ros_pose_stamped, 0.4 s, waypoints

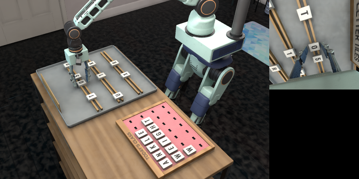R 632 -158 42, 0 0 -100, 100 0 0, 58. Base. Camera 976 943 957, -38 -65 -66, -85 52 -1
pose: {position: {x: 0.6320, y: -0.1580, z: 0.0420}, orientation: {x: -0.708, y: -0.706, z: -0.001, w: 0.000}}
gripper: {position: 0.0579}
base: {forward: 0.0000, left: 0.0000, turn_left: 0.000}

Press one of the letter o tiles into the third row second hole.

pose: {position: {x: 0.6321, y: -0.1579, z: 0.0422}, orientation: {x: -0.708, y: -0.706, z: 0.000, w: 0.000}}
gripper: {position: 0.0275}
base: {forward: -0.0002, left: 0.0000, turn_left: 0.000}
